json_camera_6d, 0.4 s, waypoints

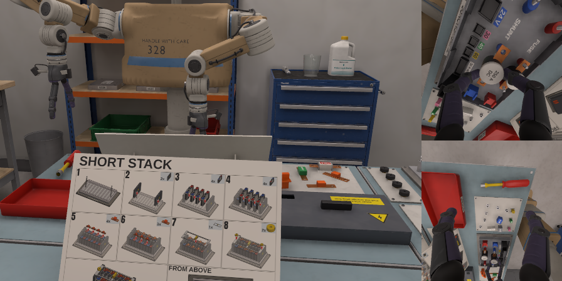R -490 -105 1275, -1 95 32, 9 -32 94, 126, tips 0 -74 146, 0 74 147. L -43 41 1320, -1 95 32, 49 28 -82, 37, tips 0 27 146, 0 -27 147. Base. Camera 537, 1 -95 -32
{"right": {"position": [-0.490, -0.105, 1.275], "rotation": [-0.996, -0.033, 0.080, 0.086, -0.322, 0.943], "gripper": 0.126, "thumb": [0.000, -0.074, 0.146], "index": [0.000, 0.074, 0.147]}, "left": {"position": [-0.043, 0.041, 1.320], "rotation": [0.870, -0.152, 0.468, 0.492, 0.281, -0.824], "gripper": 0.037, "thumb": [0.000, 0.027, 0.146], "index": [0.000, -0.027, 0.147]}, "base": [0.000, 0.000, 0.000]}

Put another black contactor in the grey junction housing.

{"right": {"position": [-0.490, -0.105, 1.275], "rotation": [-0.996, -0.034, 0.079, 0.086, -0.323, 0.943], "gripper": 0.126, "thumb": [0.000, -0.074, 0.146], "index": [0.000, 0.074, 0.147]}, "left": {"position": [-0.042, 0.048, 1.322], "rotation": [0.870, -0.153, 0.468, 0.492, 0.279, -0.824], "gripper": 0.022, "thumb": [0.000, 0.004, 0.138], "index": [0.000, 0.007, 0.133]}, "base": [0.000, 0.000, 0.000]}
